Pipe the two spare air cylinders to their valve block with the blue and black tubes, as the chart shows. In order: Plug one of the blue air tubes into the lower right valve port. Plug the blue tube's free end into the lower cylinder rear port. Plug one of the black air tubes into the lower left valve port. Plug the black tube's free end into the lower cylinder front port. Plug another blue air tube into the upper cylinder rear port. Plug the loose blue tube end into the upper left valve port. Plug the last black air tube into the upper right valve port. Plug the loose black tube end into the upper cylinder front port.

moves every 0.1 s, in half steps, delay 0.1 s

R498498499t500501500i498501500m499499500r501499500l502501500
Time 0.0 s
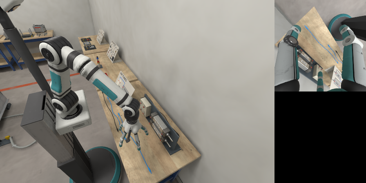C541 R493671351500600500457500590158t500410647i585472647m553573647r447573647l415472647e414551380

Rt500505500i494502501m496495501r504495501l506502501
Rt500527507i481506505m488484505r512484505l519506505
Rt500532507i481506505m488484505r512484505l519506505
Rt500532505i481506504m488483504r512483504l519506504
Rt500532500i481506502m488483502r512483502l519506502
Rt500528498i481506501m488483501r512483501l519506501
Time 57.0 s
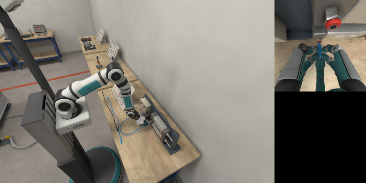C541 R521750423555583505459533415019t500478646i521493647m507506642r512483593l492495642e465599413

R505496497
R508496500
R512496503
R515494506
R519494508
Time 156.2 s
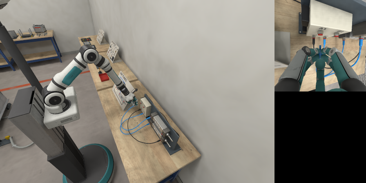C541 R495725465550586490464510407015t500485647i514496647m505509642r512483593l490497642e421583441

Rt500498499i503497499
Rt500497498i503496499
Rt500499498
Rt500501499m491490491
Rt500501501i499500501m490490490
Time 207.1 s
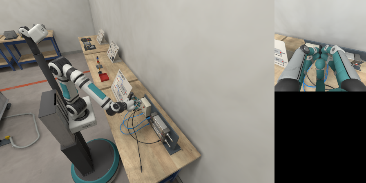C541 R501677426560546565512575435016t500481647i518494647m506506644r512483593l493494645e385593418

R477570564490490535500
R477566556489496536500
R481564544489502536500
R485558535489508536500
R488550528492514535500
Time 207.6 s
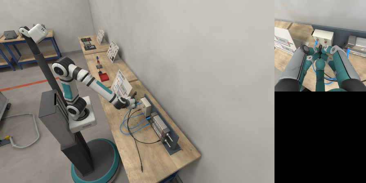C541 R495695440540567563494570429016t500481647i518494647m506506644r512483593l493494645e389593418

R490544518493520531500
R496544513491522529500
R504550516492524527500
R511558518493524525500
R523564519495516515500
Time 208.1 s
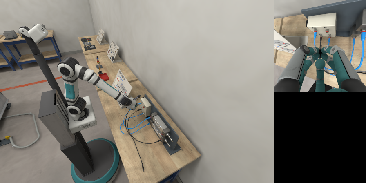C541 R494711446528582550459557429016t500481647i518494647m507506644r512483593l493494645e399595419

R532566518496508505500
R530560513
R521546508
R510524503
R500506500500500500500
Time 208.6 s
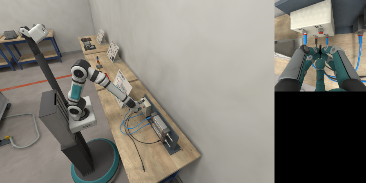C541 R501726450526585546453553430016t500481647i518494647m507506644r512483593l493494645e414599420

hold
R498498499
hold
hold
R499498498
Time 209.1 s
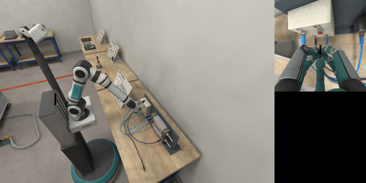C541 R501726451526585546453553430016t500481647i518494647m507506644r512483593l493494644e414599420

hold
Rt500505500i496502500
hold
Rt500504500
Ri495501499
Ri493501498
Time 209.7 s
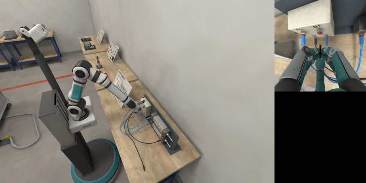C541 R501726450526585546453553430015t500484647i516495647m506507645r512483593l493495645e414599420

Ri491501498
hold
hold
hold
Rt500502499i504500499
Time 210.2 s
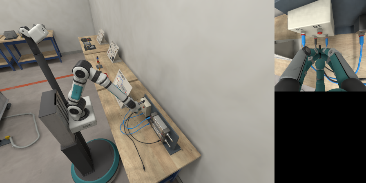C541 R501726450526585546453553430014t500484647i513495648m506507645r512483593l492496645e414599420

Rt500504497i508499500
Ri509499500
Rt500502499i501500499
Rt500501500i496501499
Ri494501499
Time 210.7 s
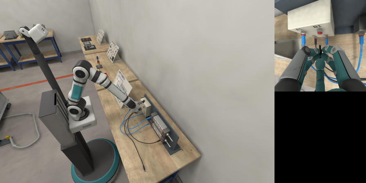C541 R501726450526585546453553430014t500485647i518495647m506507645r512483593l492495645e414599420

hold
hold
R510492503498498508500
R523488507494496515500
R531488509490494518500
